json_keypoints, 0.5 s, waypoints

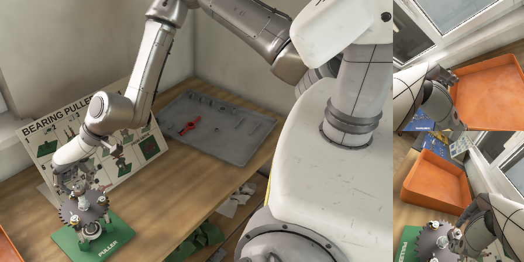R 593 15 209, 4 -1 -100, 71 70 2, 17, tips 15 27 134, 17 74 136, 7 47 74, -11 43 67. L 596 375 342, 0 0 -100, -99 -11 0, 104, tips 9 10 133, 25 -112 135, 6 -113 135, -11 -113 131. Base. Camera 88 408 854, 33 -70 -63, -91 -42 0
{"right": {"points": [588.6, 16.0, 329.1, 580.4, 2.3, 208.7, 606.5, 28.3, 209.6], "thumb": [14.7, 27.3, 134.3], "index": [16.7, 73.7, 135.5], "middle": [6.9, 47.1, 73.5], "ring": [-10.7, 43.1, 66.5]}, "left": {"points": [596.5, 374.4, 461.6, 534.5, 367.9, 341.9, 657.4, 381.4, 341.3], "thumb": [8.8, 9.9, 133.1], "index": [24.9, -112.4, 134.8], "middle": [6.5, -112.6, 135.3], "ring": [-11.4, -113.3, 131.3]}, "base": [0.0, 0.0, 0.000]}

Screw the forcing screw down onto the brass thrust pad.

{"right": {"points": [592.9, 10.3, 329.1, 599.2, -2.8, 208.5, 588.2, 32.2, 209.8], "thumb": [14.6, 27.6, 134.5], "index": [16.5, 73.7, 135.5], "middle": [7.0, 46.9, 79.8], "ring": [-10.7, 43.8, 71.1]}, "left": {"points": [596.6, 375.1, 461.2, 534.6, 368.8, 341.5, 657.5, 382.4, 341.0]}, "base": [-0.1, 0.1, 0.000]}
